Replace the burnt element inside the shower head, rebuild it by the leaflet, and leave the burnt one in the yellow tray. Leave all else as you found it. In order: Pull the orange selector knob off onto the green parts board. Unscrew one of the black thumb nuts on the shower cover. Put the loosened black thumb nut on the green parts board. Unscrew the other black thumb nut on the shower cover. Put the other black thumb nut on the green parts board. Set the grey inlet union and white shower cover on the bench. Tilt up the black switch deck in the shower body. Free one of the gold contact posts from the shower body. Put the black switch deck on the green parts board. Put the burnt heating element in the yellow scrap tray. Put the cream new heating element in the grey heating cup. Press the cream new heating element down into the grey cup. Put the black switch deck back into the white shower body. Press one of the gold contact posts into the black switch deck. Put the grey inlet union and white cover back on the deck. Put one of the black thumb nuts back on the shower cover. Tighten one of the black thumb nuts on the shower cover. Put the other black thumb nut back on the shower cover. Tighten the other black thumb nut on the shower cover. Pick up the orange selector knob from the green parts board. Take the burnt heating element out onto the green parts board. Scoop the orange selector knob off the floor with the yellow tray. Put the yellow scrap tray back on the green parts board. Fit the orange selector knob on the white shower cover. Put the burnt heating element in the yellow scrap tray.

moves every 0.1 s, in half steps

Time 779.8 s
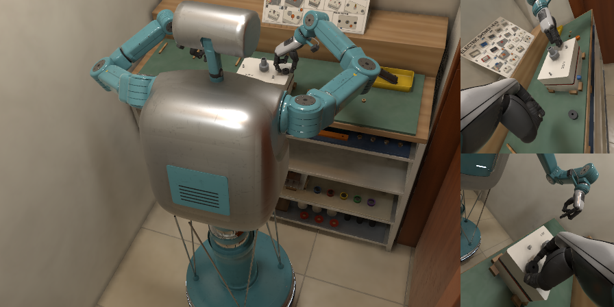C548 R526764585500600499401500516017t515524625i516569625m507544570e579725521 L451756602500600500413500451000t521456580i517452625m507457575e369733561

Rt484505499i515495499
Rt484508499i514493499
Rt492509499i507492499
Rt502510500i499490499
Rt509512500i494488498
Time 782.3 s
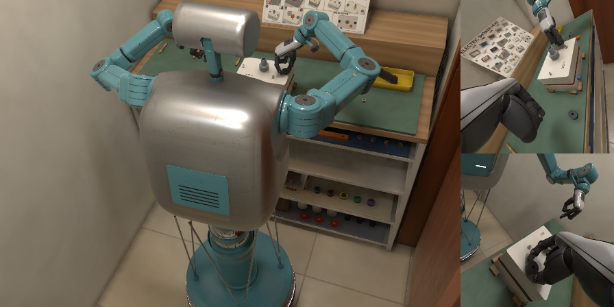C548 R526764585500600499401500516002t501534624i530559625m506544570e579725521 L450756602500600500413500451000t521456580i517452625m507457575e369733561

Rt510507500i494491498
Rt510507499
Rt511506499i494492497
Rt511507498i493492496
Rt513507498i493492496
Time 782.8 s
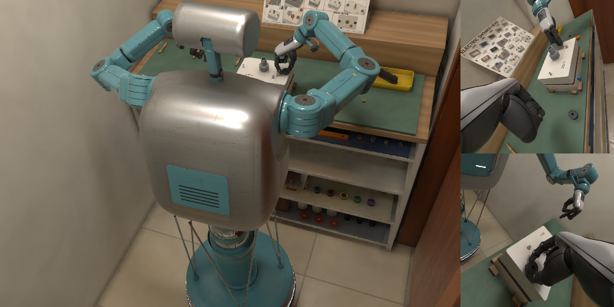C548 R526764585500600499401500515006t505532624i525562625m506544570e579725521 L450757602500600500413500451000t521456580i517452625m507457575e369733561

Rt513508497i493491496
Rt513510497i494490496
Ri495489496
Rt509512497
Rt504499500i498501500
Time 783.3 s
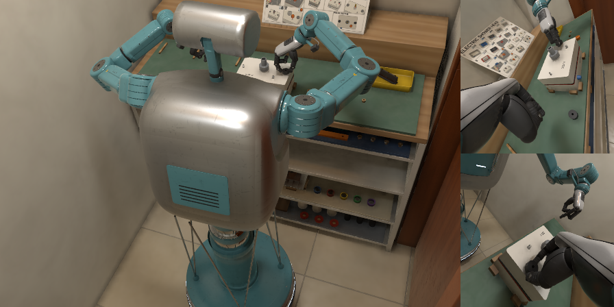C548 R526764586500600499401500516011t514528625i515564625m507544570e579725521 L451757602500600500413500451000t521456580i517452625m507457575e369733561

Rt503496499i499504500
Rt502496499i500505500
Rt496497500i504503500
Rt488501500i511499500
Rt483505500i515494500
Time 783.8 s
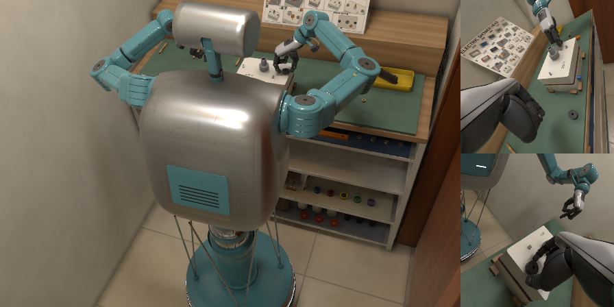C548 R526764585500600499401500516017t509524624i522568625m506544570e579725521 L451756602500600500413500451000t521456580i517452625m507457575e369733561

Rt486508500i514492500
Rt495509500i506491499
Rt504511499i498490498
Rt509513499i493488497
Rt510508500
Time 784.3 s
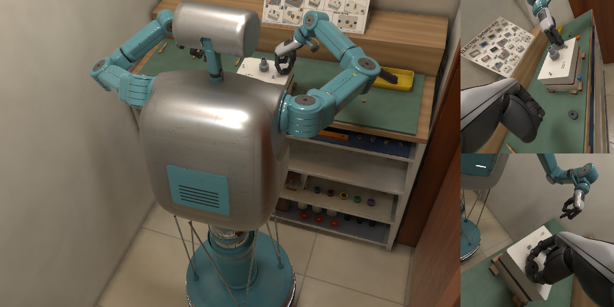C548 R526764585500600499401500516002t501534624i530559625m506544570e579725521 L451757602500600500413500451000t521456580i517452625m507457575e369733561

Ri494492497
Rt511507499i494492497
Rt511507498i493492496
Rt512508497i493492496
Rt513509497i493491496
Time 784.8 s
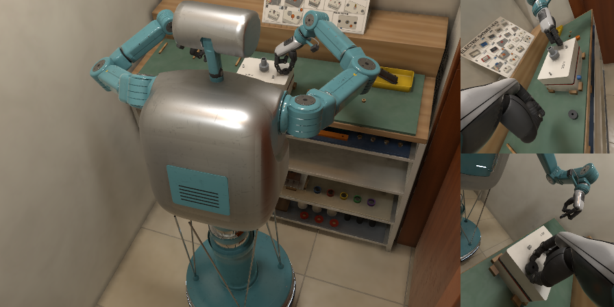C548 R526764585500600499401500515008t506530625i524562625m506544570e579725521 L450757602500600500413500451000t521456580i517452625m507457575e369733560

Rt512510497i493490497
Rt511511497i494489497
Rt510512496
Rt505500499i498500499
Rt503497499i499503499
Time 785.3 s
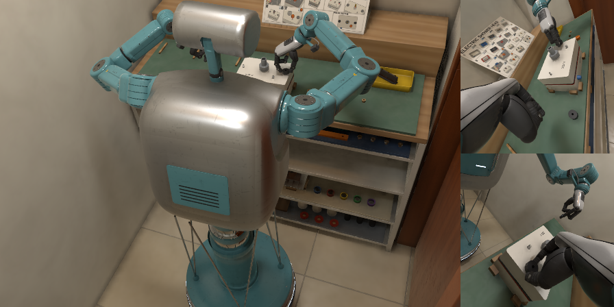C548 R526764586500600499401500516013t515527624i515565625m507544570e579725521 L451757602500600500413500451000t521456580i517452625m507457575e369733561

Rt502496500i500505500
R500500500t499497500i502504500
Rt491500500i508501500
Rt485504500i514496500
Rt483508500i515492500
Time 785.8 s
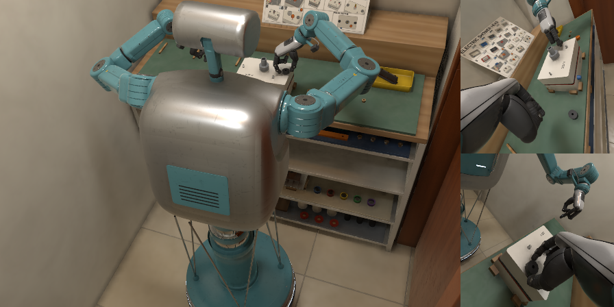C548 R526764585500600499401500516015t506526624i525567625m506544570e579725521 L451757602500600500413500451000t521456580i517452625m507457575e369733561

Rt490509500i509492500
Rt500510500i501490499
Rt508512499i495488497
Rt510512498i493488496
Rt510507499i494491497
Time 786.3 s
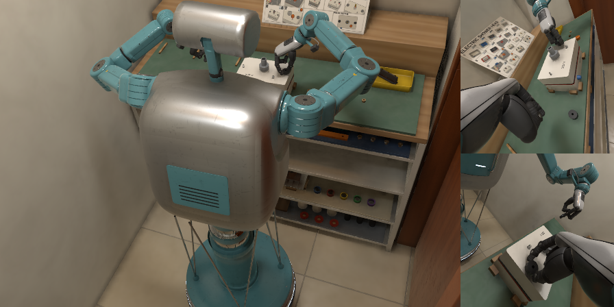C548 R526764586500600499401500516001t501535624i530559625m506544570e579725521 L450757602500600500413500451000t521456580i517452625m507457575e369733561

Rt510506499i493492497
Rt511506499
Rt512507498i493492496
Rt513508497i493492496
Rt513509497i493491496
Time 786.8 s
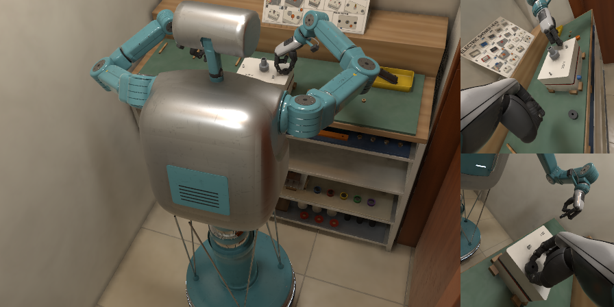C548 R526764586500600499401500516009t507530624i522563625m506544570e578725521 L450757602500600500413500451000t521456580i517452625m507457575e369733561

Rt512510497i494490497
Rt511512497i496489497
hold
Rt504499500i498502500
Rt503496500i499505500
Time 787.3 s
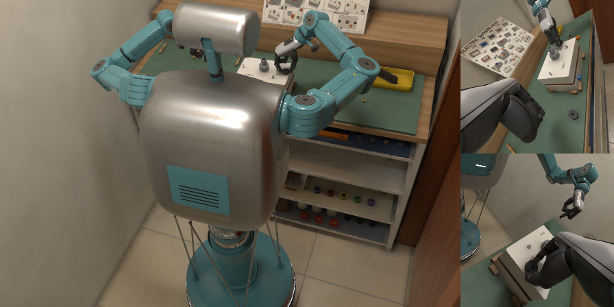C548 R526764586500600499401500516013t515527625i515566626m507544570e578725521 L451757602500600500413500451000t521456580i517452625m507457575e369733561

Rt501496499
R499500498t495498499i505502499
Rt487502499i512498499
Rt483506500i515494500
Rt487508500i512492500
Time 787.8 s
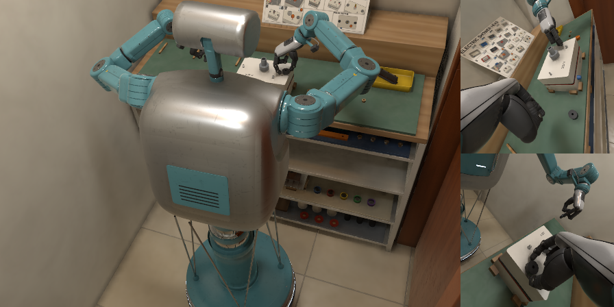C548 R526764585500600499401500516013t502527624i528565625m506544570e579725521 L451757602500600500413500451000t521456580i517452625m507457575e369733560

Rt496510500i504491499
Rt505512500i497489498
Rt509512499i493488497
Rt510507500i494491498
Rt510506499i494492497
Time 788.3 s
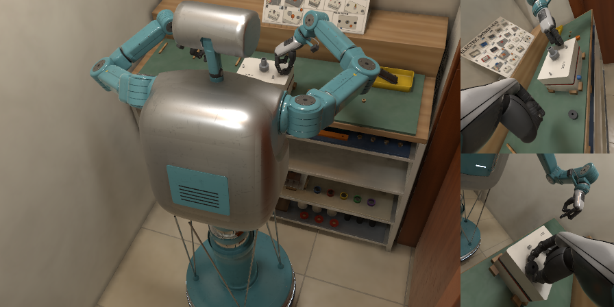C548 R526764585500600499401500516002t502534624i529559625m506544570e579725521 L450756602500600500413500451000t521456580i517452625m507457575e369733561

Rt511506499i494492497
Rt511507498i493492496
Rt512508497i493492496
Rt512509497i493491496
Rt512510497i494490496
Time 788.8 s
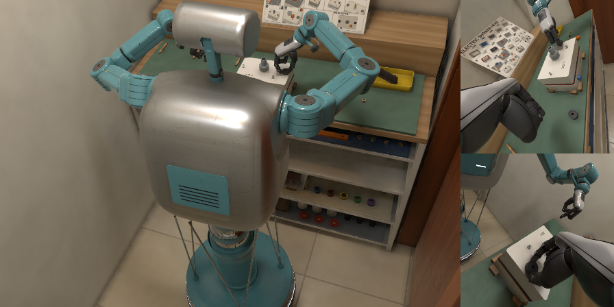C548 R526764586500600499401500516009t509529624i520563625m506544570e579725521 L450757602500600500413500451000t521456580i517452625m507457575e369733561

Rt511511497i495489497
Rt510512497
Rt505500500i498501500
Rt503497500i499504500
Rt502496499i500505499
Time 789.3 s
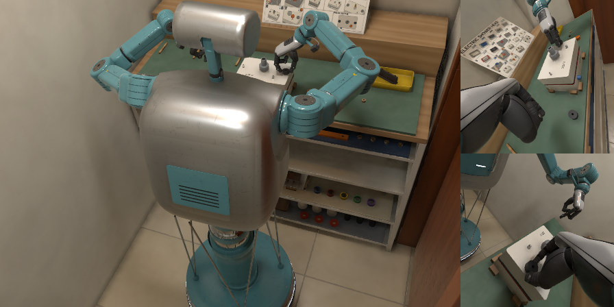C548 R526764586500600499401500516014t515526625i515566625m507544570e579725521 L451757602500600500413500451000t521456580i517452625m507457575e369733561

Rt497497499i503503499
Rt490500500i510500500
Rt484505500i515496500
Rt484508500i514493500
Rt492509500i507492500
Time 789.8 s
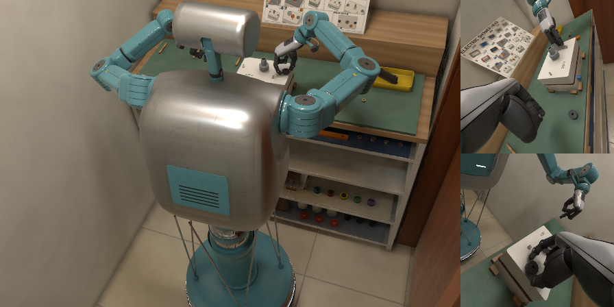C548 R526764585500600499401500516010t499529624i531564625m506544570e579725521 L451756602500600500413500451000t521456580i517452625m507457575e369733561

Rt502511500i499490499
Rt509512499i494488497
Rt511508499i494490497
Rt510507499
Rt510506499i494492497
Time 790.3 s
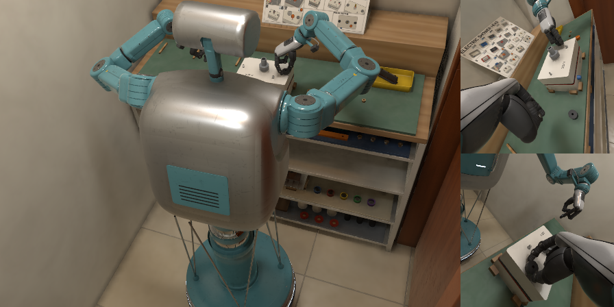C548 R526764585500600499401500516003t503534624i529559625m506544570e579725521 L450757602500600500413500451000t521456580i517452625m507457575e369733561

Rt510506499i493492497
Rt512507498i493492497
Rt512508497i493492496
Rt513510497i494491496
Rt512511496i494490496
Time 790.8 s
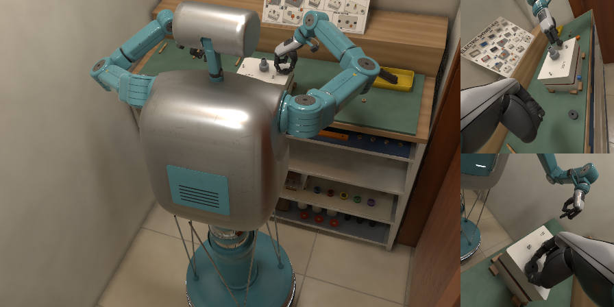C548 R526764586500600499401500516010t510529625i520564625m506544570e579725521 L451757602500600500413500451000t521456580i517452625m507457575e369733561

hold
Rt505500500i496501500
Rt504498500i498503500
Rt503496500i499505500
R499500498t501497500i501504500
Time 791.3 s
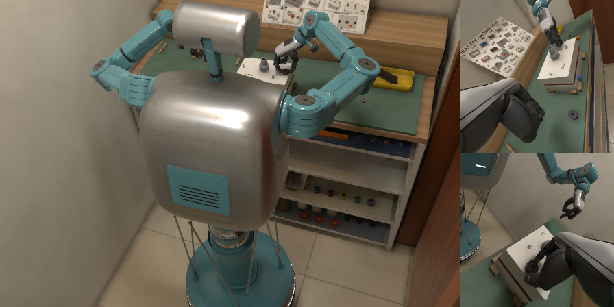C548 R526764585500600499401500516016t516525625i515568625m507544570e579725521 L451756602500600500413500451000t521456580i517452625m507457575e369733561

Rt493499500i507502500
Rt486503500i513497500
Rt483507500i515493500
Rt489509499i511492499
Rt498510499i502491499
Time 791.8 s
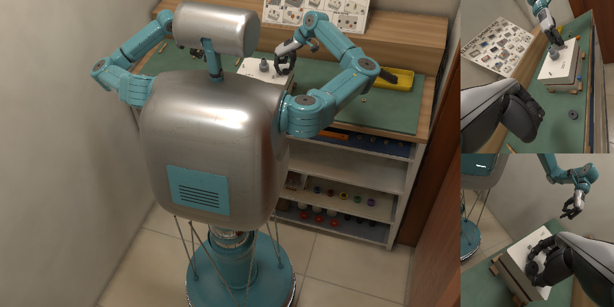C548 R526764585500600499401500516007t499530624i532562625m506544570e579725521 L451757602500600500413500451000t521456580i517452625m507457575e369733561

Rt506512499i495489498
Rt510512499i493488497
Rt510507500i494491498
Rt510507499i495492497
Rt511506499i494492497
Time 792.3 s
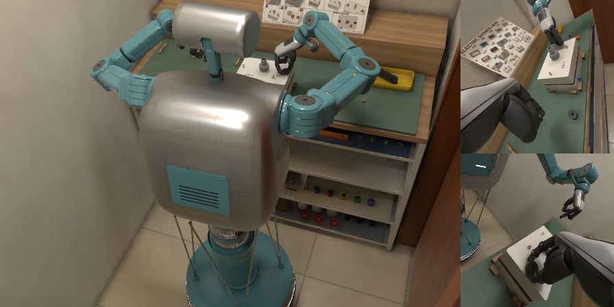C548 R526764585500600499401500516004t503533625i528560625m506544570e579725521 L451756602500600500413500451000t521456580i517452625m507457575e369733561

Rt511507498i493492496
Rt512508497i493492496
Rt512509497i493491496
Rt512511496i494490496
Rt511512497
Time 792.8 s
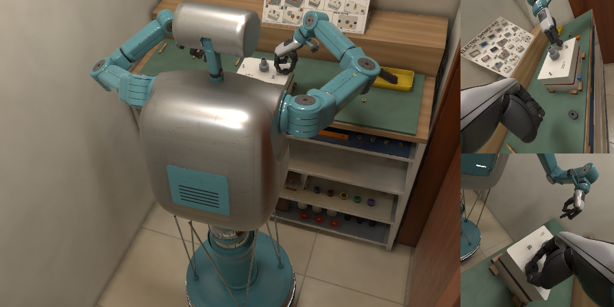C548 R526764585500600499401500516011t511527625i518564625m506544570e579725521 L451757602500600500413500451000t521456580i517452625m507457575e369733561

Ri498489497
Rt505500500i498502500
Rt503497499i498505500
R499500498t502496500
Rt496498500i504503500
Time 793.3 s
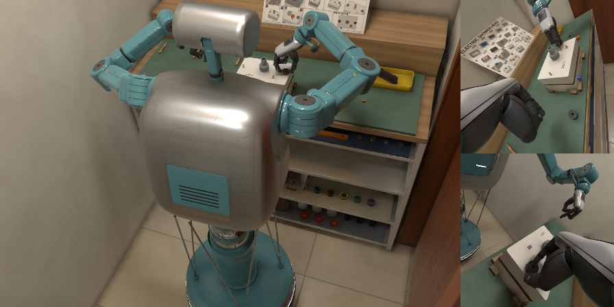C548 R526764585500600499401500516017t516524624i515568625m507544570e579725521 L451756602500600500413500451000t521456580i517452625m507457575e369733561

Rt488501500i511499500
Rt483506500i515495500
Rt486508500i514493500
Rt494510499i506491499
Rt504511499i498489498
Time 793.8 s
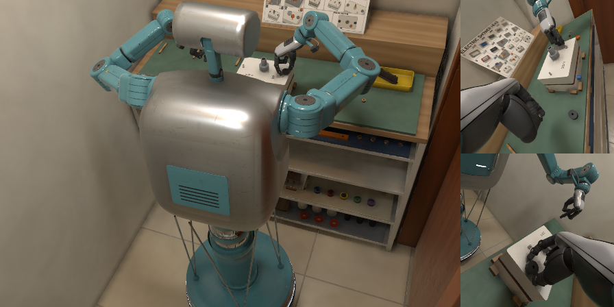C548 R526764585500600499401500516005t499532624i531561625m506544570e579725521 L451756602500600500413500451000t521456580i517452625m507457575e369733561

Rt509513499i493487497
Rt511507500i494491498
Ri494492497
Rt510506499i494492497
Rt511507498i494492496
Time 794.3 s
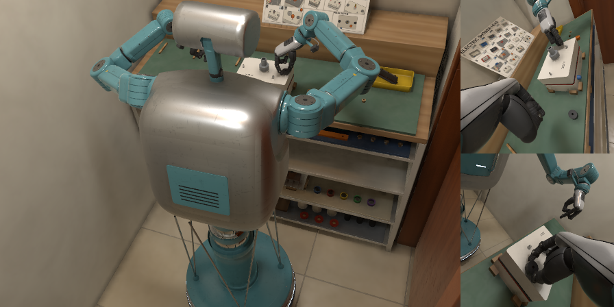C548 R526764585500600499401500516005t504532625i527560625m506544570e579725521 L450757602500600500413500451000t521456580i517452625m507457575e369733561

Rt511508497i493492496
Rt512509497i493492496
Rt512510497i493491497
Rt511511497i494490497
Rt510513497
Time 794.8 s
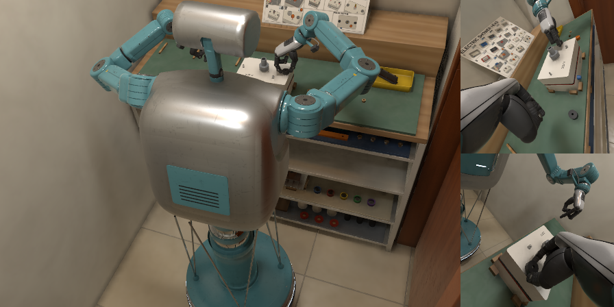C548 R526764585500600499401500516011t513528625i517564625m506544570e579725521 L451756602500600500413500451000t521456580i517452625m507457575e369733561

Rt505500500i497501500
Rt504498499i499503500
Rt502496499i499505500
Rt499497499i502503499
Rt491500500i508501500
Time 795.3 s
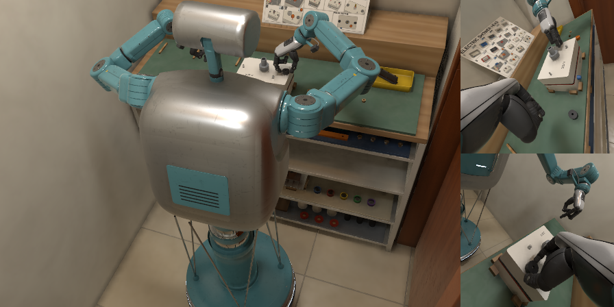C548 R526764585500600499401500516017t516524624i516568625m507544570e579725521 L451756602500600500413500451000t521456580i517452625m507457575e369733561

Rt484504500i514496500
Rt484508500i515493500
Rt490509500i509492500
Rt500510500i501491499
Rt508512499i495488497
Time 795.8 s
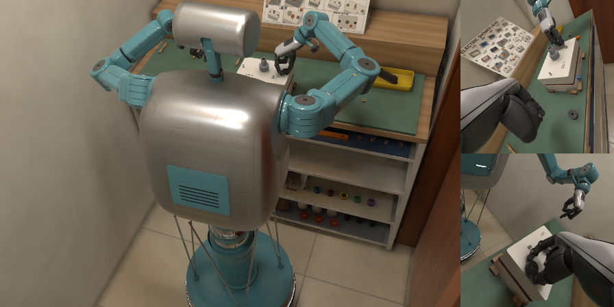C548 R526764585500600499401500516003t500534625i531559625m506544570e579725521 L451756602500600500413500451000t521456580i517452625m507457575e369733561

Rt510512498i493488496
Rt510507499i494491497
Rt510506499i494492497
Rt511506499i494492497
Rt511507498i493492496
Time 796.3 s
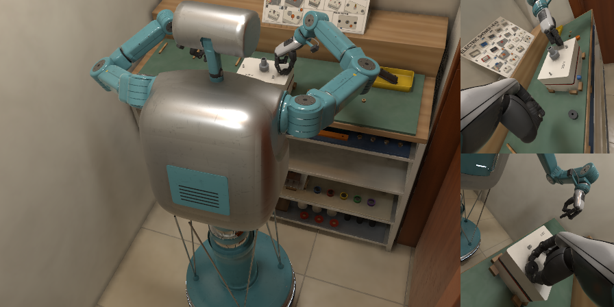C548 R526764585500600499401500516005t504532624i527561625m506544570e579725521 L450757602500600500413500451000t521456580i517452625m507457575e369733561

Rt512508497i493492496
Rt513509497i493491496
Rt512511497i494490497
Rt511512497
Ri498489497
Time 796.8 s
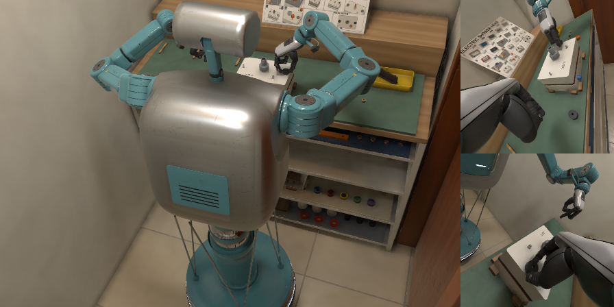C548 R526764586500600499401500516011t514528625i517564626m506544570e579725521 L451757602500600500413500451000t521456580i517452625m507457575e369733561

Rt504499499i498502499
R499500498t502496499i498505499
Rt500496499
Rt494498500i505503500
Rt487502500i512498500
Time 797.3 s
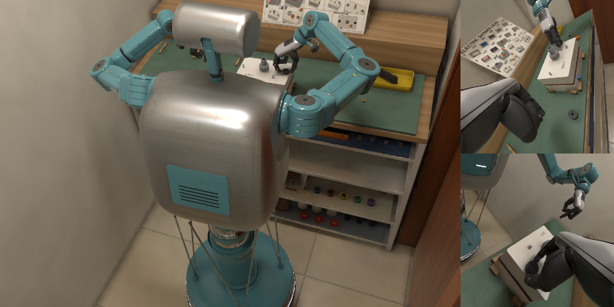C548 R526764585500600499401500516018t513523624i517569625m507544570e579725521 L451756602500600500413500451000t521456580i517452625m507457575e369733560

Rt484507500i516493500
Rt488509500i512492500
Rt496510500i504491500
Rt505511499i497489498
Rt509512499i493488497
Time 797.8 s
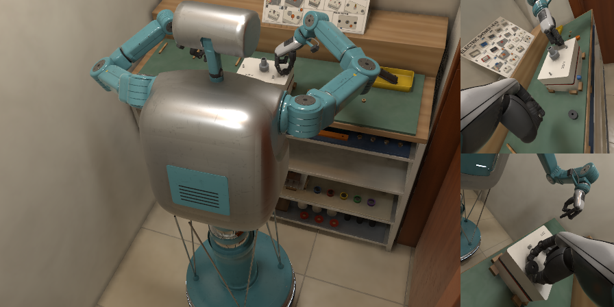C548 R526764585500600499401500516002t501535624i530559625m506544570e579725521 L450757602500600500413500451000t521456580i517452625m507457575e369733561

Rt510507499i494491497
Ri494492497
Rt510506499i494492497
Rt511507498i494492496
Rt512508498i493492496
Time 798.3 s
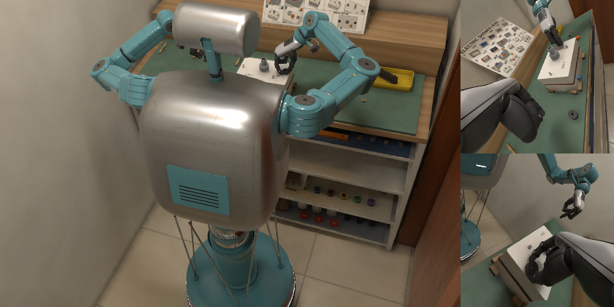C548 R526764585500600499401500516006t505531624i526562625m506544570e579725521 L450756602500600500413500451000t521456580i517452625m507457575e369733561

Rt512509497i493491496
Rt512510497i493490497
Rt511511497i495489497
R500500500
Rt505500500i498501500
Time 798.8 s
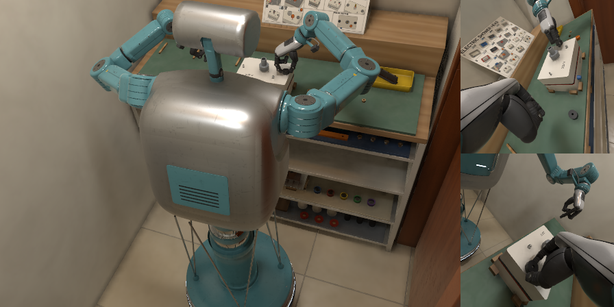C548 R526764586500600499401500516011t515528625i516565625m506544570e579725521 L451757602500600500413500451000t521456580i517452625m507457575e369733561

Rt503497499i498504499
Rt502496499i499505499
Rt497497499i502503499
Rt489500500i509500500
Rt484505500i515495500
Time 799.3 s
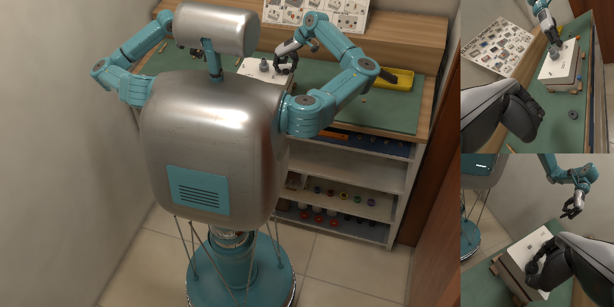C548 R526764585500600499401500516017t510524624i520568625m506544570e579725521 L451756602500600500413500451000t521456580i517452625m507457575e369733560

Rt485508500i515492500
Rt493509500i508492500
Rt501511500i499490499
Rt508512499i493488497
Rt510508500
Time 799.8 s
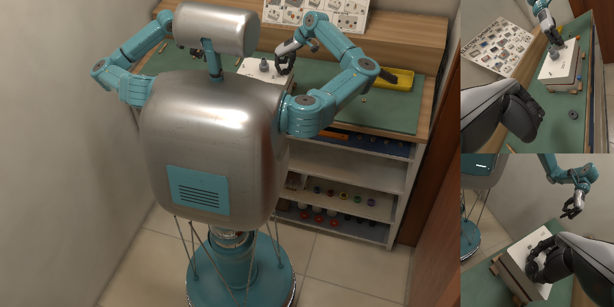C548 R526764585500600499401500516002t501535624i529559625m506544570e579725521 L450756602500600500413500451000t521456580i517452625m507457575e369733561

Rt510507499
Rt510506499i494492497
Rt511507498i494492497
Rt511507498i493492497
Rt512508497i493491496
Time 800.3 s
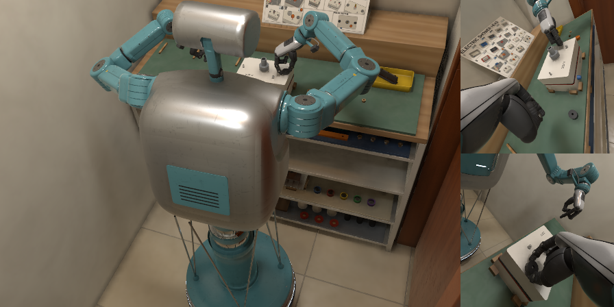C548 R526764585500600499401500516007t506530625i525562626m506544570e579725521 L450757602500600500413500451000t521456580i517452625m507457575e369733561

Rt512510497i493491496
Rt512511496i494490496
hold
Rt505500500i497500500
Rt503498500i498503500
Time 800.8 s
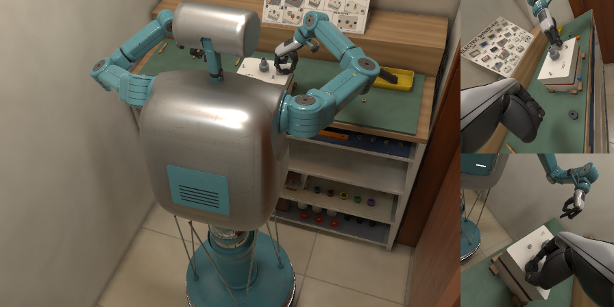C548 R526765586500600499401500516013t515527625i516565625m506544570e579725521 L451757602500600500413500451000t521456580i517452625m507457575e369733561

Rt502496500i498505500
Rt499497499i500504499
Rt492499500i506502500
Rt485503500i513497500
Rt484507500i516493500
